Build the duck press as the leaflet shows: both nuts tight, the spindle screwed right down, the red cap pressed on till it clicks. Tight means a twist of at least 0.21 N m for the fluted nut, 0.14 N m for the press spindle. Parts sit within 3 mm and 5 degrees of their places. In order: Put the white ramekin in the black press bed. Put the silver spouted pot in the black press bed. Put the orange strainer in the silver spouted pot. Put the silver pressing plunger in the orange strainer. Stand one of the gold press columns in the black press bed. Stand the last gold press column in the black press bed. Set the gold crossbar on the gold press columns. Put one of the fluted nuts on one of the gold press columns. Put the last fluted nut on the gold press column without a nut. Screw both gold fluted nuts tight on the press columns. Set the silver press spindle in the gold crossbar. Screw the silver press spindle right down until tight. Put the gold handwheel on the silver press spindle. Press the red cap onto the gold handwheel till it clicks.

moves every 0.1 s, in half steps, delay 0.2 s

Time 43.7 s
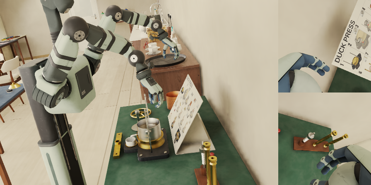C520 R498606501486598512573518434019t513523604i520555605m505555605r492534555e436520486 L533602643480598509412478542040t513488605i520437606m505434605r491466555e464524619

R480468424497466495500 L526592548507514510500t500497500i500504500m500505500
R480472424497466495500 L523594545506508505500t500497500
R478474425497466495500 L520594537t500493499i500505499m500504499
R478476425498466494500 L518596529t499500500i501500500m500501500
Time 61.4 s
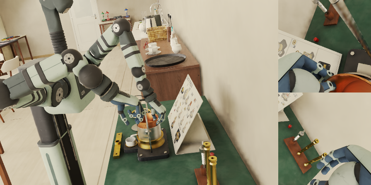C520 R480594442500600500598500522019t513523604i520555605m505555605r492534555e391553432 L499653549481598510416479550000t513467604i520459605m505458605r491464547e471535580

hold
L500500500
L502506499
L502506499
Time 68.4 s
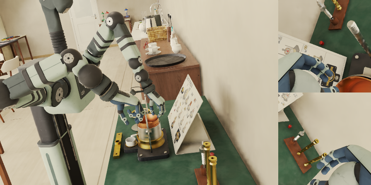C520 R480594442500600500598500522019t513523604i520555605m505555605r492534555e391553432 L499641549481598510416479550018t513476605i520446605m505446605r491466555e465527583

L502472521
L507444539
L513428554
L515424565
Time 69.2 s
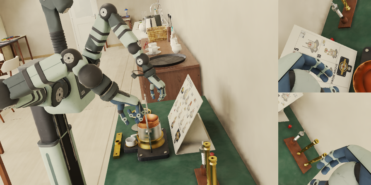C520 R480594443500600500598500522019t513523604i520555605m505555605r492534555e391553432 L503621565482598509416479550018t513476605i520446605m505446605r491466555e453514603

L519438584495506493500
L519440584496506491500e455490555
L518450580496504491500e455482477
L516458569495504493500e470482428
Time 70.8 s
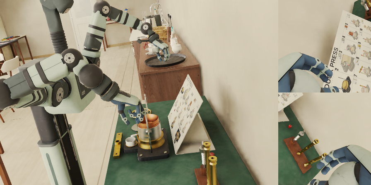C520 R480594443500600500598500522019t513523604i520555605m505555605r492534555e391553432 L518593623500600500421500561018t513476605i520446605m505446605r491466555e447512616

hold
L500500500
L500500500
hold
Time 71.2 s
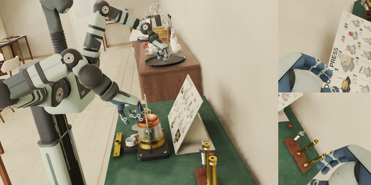C520 R480594443500600500598500522019t513523604i520555605m505555605r492534555e391553432 L518593623500600500421500561018t513476605i520446605m505446605r491466555e447512616

hold
B499500502
B493499514
B484498532
B476496547
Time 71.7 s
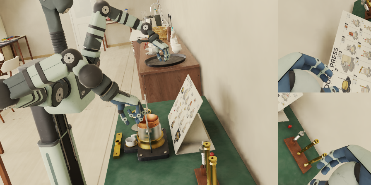C520 R480594443500600500597500523019t513523604i520555605m505555605r492534555e392553432 L518593623500600500420500560018t513476605i520446605m505446605r491466555e445512617

B472496554
B473496552
B479497542
B488498525
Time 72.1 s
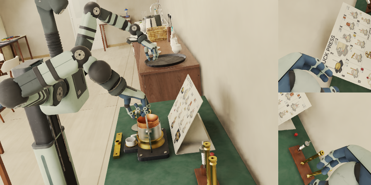C520 R484593461500600500592500538019t513523604i520555605m505555605r492534555e399553434 L492592645500600500411500546018t513476605i520446605m505446605r491466555e423512625

hold
hold
hold
hold
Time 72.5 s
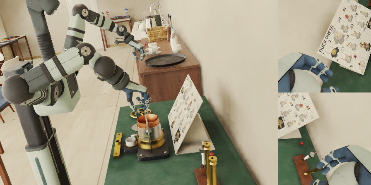C520 R486594465500600500591500542019t513523604i520555605m505555605r492534555e402553435 L486593649500600500409500542018t513476605i520446605m505446605r491466555e418512627

hold
hold
hold
hold
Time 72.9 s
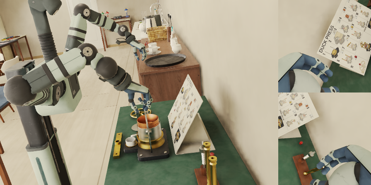C520 R486594465500600500591500542019t513523604i520555605m505555605r492534555e402553435 L486593649500600500410500543018t513476605i520446605m505446605r491466555e417512627

hold
hold
L482516481500504500500t500503500i500497500m500496500e514502478
L470536460500510500500t500507500i500493500m500493500e523502463
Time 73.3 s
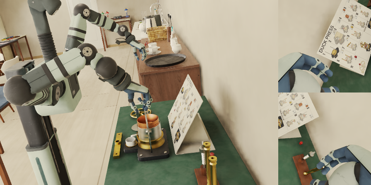C520 R487594465500600500591500542019t513523604i520555605m505555605r492534555e402553435 L486593649500600500410500543018t513476605i520446605m505446605r491466555e417512627

L474552440500512500500t500510500i500490500m500490500
L480564429500514500500t500509500i500491500m500491500
L481572426500514500500
L479574430500514500500
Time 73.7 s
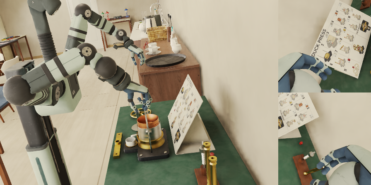C520 R486594465500600500591500542019t513523604i520555605m505555605r492534555e402553435 L482602638500600500413500549034t512484605i520437605m505437605r491466555e423513619

L476578434500516500500
L477582438499516498500
L477586445499514498500
L477590453500514500500
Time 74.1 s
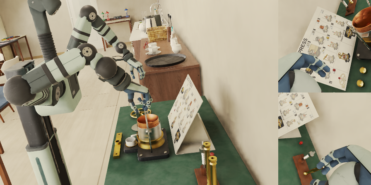C520 R486594465500600500591500542019t513523604i520555605m505555605r492534555e402553435 L477619622500600501419500559042t512488605i520434605m506433605r491466555e432518616

L476596461498514501500
L478596471498514501500
L480586485500512500500
L484564494499510498500
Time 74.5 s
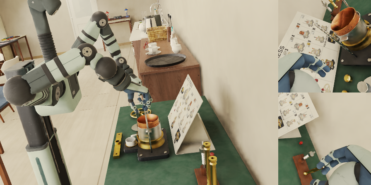C520 R486594464500600500591500542019t513523604i520555605m505555605r492534555e402553435 L473640612499600500426500567042t512488605i520434605m506433605r491466555e447532620

L489534498
L494510502
hold
hold
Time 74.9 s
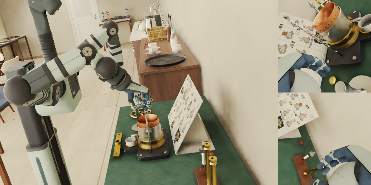C520 R486594465500600500591500542019t513523604i520555605m505555605r492534555e402553435 L470652610500600500430500572042t512488605i520434605m506433605r491466555e452540624

hold
hold
L499498503
hold
hold
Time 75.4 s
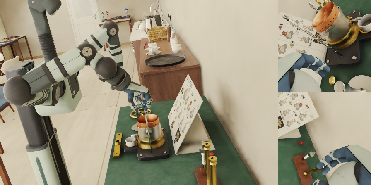C520 R486594465500600500591500542019t513523604i520555605m505555605r492534555e402553435 L470652611500600500430500572042t512488605i520434605m506433605r491466555e452540624

hold
L498514504
L497530507
L499536506
L499534506
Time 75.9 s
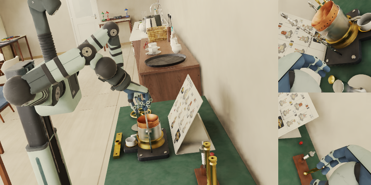C520 R486594464500600500591500542019t513523604i520555605m505555605r492534555e402553435 L470655611500600500430500572042t512488605i520434605m506433605r491466555e453543625

L498530504
L497528502
L497530499
L498526501
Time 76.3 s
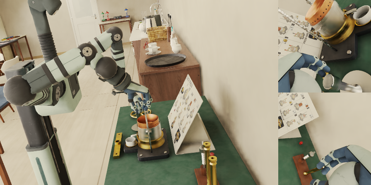C520 R486594465500600500591500542019t513523604i520555605m505555605r492534555e402553435 L470662612500600500430500572042t512488605i520434605m506433605r491466555e456550628

L499516503502500499500
hold
hold
hold
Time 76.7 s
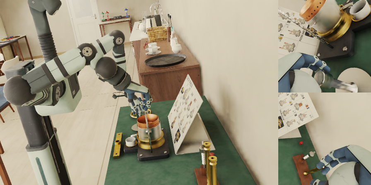C520 R486594465500600500591500542019t513523604i520555605m505555605r492534555e402553435 L470666612500600500430500572042t512488605i520434605m506433605r491466555e458554628

hold
Lt500497500i500501500m500502500
Lt500494500i500505500m500505500
hold
Lt500495500i500504500m500505500
Lt500495500i500504500m500505500
Lt500495500i500504500m500505500
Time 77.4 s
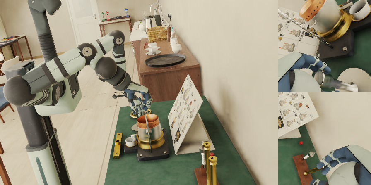C520 R486594465500600500591500542019t513523604i520555605m505555605r492534555e402553435 L470666612500600500430500572032t513483605i520438605m505438605r491466555e458554628

Lt500495500i500504500m500505500
Lt500495500i500504500m500505500
Lt500495500i500504500m500505500
Lt500495500i500504500m500505500
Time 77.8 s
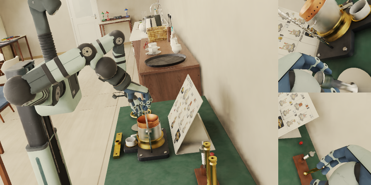C520 R486594465500600500591500542019t513523604i520555605m505555605r492534555e402553435 L470666612500600500430500572021t513477605i520443605m505444605r491466555e458554628

Lt500499500i500504501m500505500
Li500504500m500500499
Lt500496499i500501500m500502499
Lt501488497i499503499m500505498r500500499
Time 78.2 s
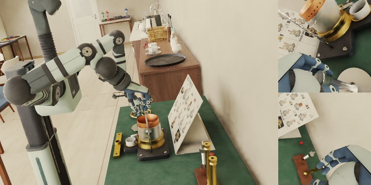C520 R486594465500600500591500542019t513523604i520555605m505555605r492534555e402553435 L470666612500600500430500572015t513475605i520447606m506448606r491466555e458554628

Lt502482494i499506498m499509497r500500497
Lt501484495m499508497
Li499507498
Lr500500498
Lr500500498
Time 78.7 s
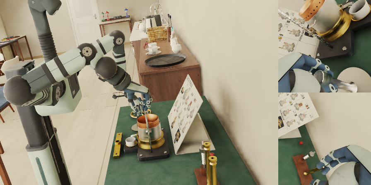C520 R486594465500600500591500542019t513523604i520555605m505555605r492534555e402553435 L470667612500600500430500572011t513472604i520448605m505449605r491466551e458554628

L497496499r500500498
L497494499
Lr500499498
Li498507497m500508496
Lr500499498
Lt501484494i498508497m500509496
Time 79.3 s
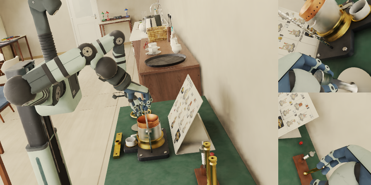C520 R486594465500600500591500542019t513523604i520555605m505555605r492534555e402553435 L470666611500600500430500572011t513471604i520448605m505449605r491465549e458554628

L497492499t501481493i499510497m500510496r500499499
L497484499r500499499
L498472501
L501458502m500511495
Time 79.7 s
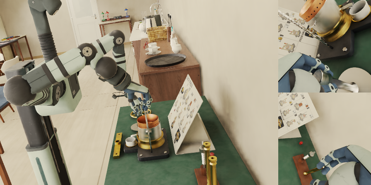C520 R486594465500600500591500542019t513523604i520555605m505555605r492534555e402553435 L470665611500600500430500572009t513470604i521448605m505449606r491464547e458553628

L499458503
L498474501
hold
L498496501
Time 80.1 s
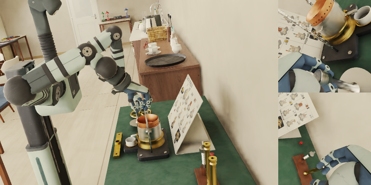C520 R486594465500600500591500542019t513523604i520555605m505555605r492534555e402553435 L470659611500600500430500572009t513470604i521448605m506449606r491464547e455546627

hold
hold
hold
L496498501
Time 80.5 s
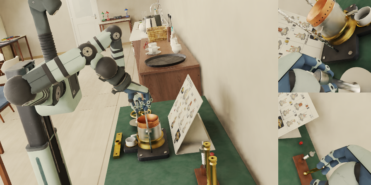C520 R486594465500600500591500542019t513523604i520555605m505555605r492534555e402553435 L470659611500600500430500572009t513470604i521448605m506449606r491464547e455546627

hold
hold
hold
L516464499
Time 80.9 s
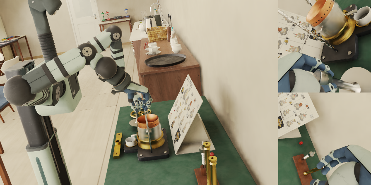C520 R486594465500600500591500542019t513523604i520555605m505555605r492534555e402553435 L470659611500600500430500572009t513470604i521448605m506449606r491464547e455547627

L534430496
L544412497499500498500
L548408496
L550404492501500497500
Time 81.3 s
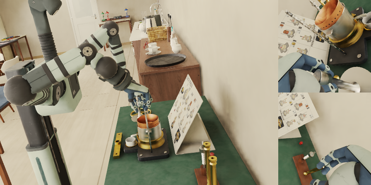C520 R486594465500600500591500542019t513523604i520555605m505555605r492534555e402553435 L477647611501600500430501572009t513470604i521448605m506449606r491464547e450536622

L549404491501500497500
L551406487
L554408483499500498500
L556410479499500496500
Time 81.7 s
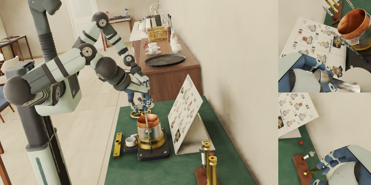C520 R486594465500600500591500542019t513523604i520555605m505555605r492534555e402553435 L489627608502600500430501572009t513470604i521449605m506449606r491464547e440524614

L557414473t502483494
L557418466
L557422456499500498500
L556430444499500496500
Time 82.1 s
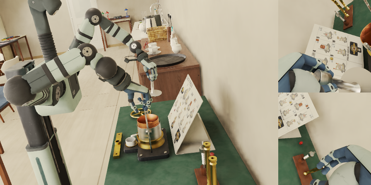C520 R486594465500600500591500542019t513523604i520555605m505555605r492534555e402553435 L504607601503600500430502572009t513470604i521449605m506449606r491464547e434519610

L552444435
L545462421498500497500
L533482410498498497500
L513506406
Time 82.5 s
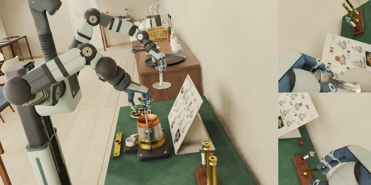C520 R487594465500600500591500542019t513523604i520555605m505555605r492534555e402553435 L515597584505600499430504572009t513470604i521449605m506449606r491464547e435520604

L494526407499500496500e506514455
L473544419e502506474
L456554433e502502492
L441560449498500497500e499498503
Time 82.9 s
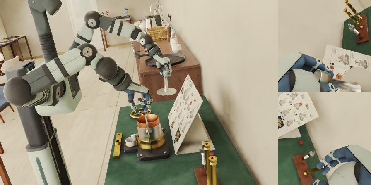C520 R487594464500600500591500542019t513523604i520555605m505555605r492534555e402553435 L515603566507600500430505571009t514470604i521449605m506449606r491464547e436522595

L427560460499500496500e497498507
L417554474e497494509
L413548487e497496507
L418536498499500498500e493496500
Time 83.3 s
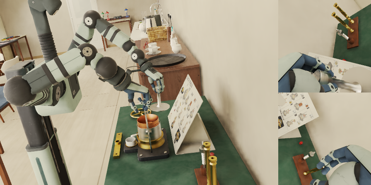C520 R486594465500600500591500542019t513523604i520555605m505555605r492534555e402553435 L500618556509600499430507571009t514470604i521449605m506450606r491464547e435521596

L434524506
L463510506
L486500505
hold
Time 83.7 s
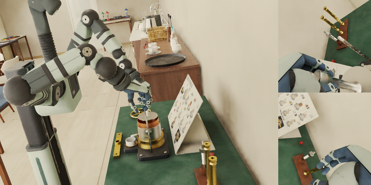C520 R486594465500600500591500542019t513523604i520555605m505555605r492534555e402553435 L486625556510600499430508571009t514470604i521449605m506450606r491464547e433520595

hold
hold
hold
L496500501501500497500e506504501
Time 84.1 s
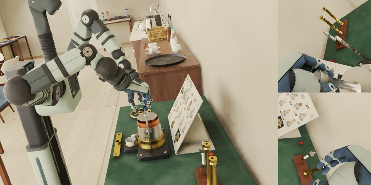C520 R487594465500600500591500542019t513523604i520555605m505555605r492534555e402553435 L487625556510600499430507571009t514470604i521449605m506450606r491464547e433520596

L494504502501500494500e509506503
Le507504503
hold
hold
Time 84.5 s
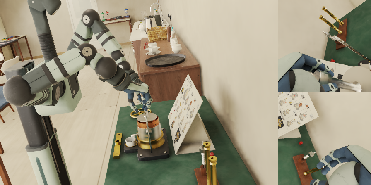C520 R487594465500600500591500542019t513523604i520555605m505555605r492534555e402553435 L486626556512599500430508571009t514470604i521449605m506450606r491464547e434520596

hold
hold
hold
L499494503
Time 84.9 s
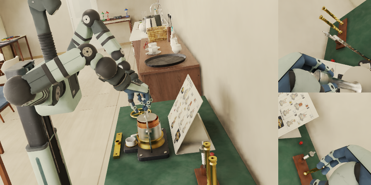C520 R486594464500600500591500542019t513523604i520555605m505555605r492534555e402553435 L486626556512599500430508571009t514470604i521449605m506450606r491464547e434520596

hold
hold
L497494502
hold
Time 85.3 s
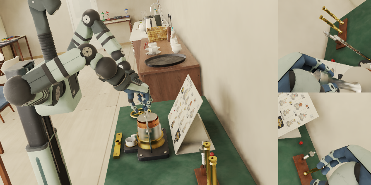C520 R486594465500600500591500542019t513523604i520555605m505555605r492534555e402553435 L486626556512599500430508571009t514470604i521449605m506450606r491464547e434520596

L497498502
L497504502
L497508502
L497506502
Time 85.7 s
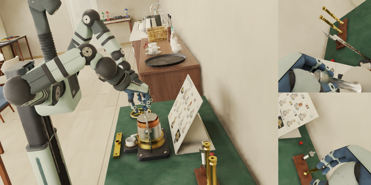C520 R486594465500600500591500542019t513523604i520555605m505555605r492534555e402553435 L486626556512599500430508571009t514470604i521449605m506450606r491464547e434521596

L495502503t500484494i497510496m498510494
L495498503
hold
hold
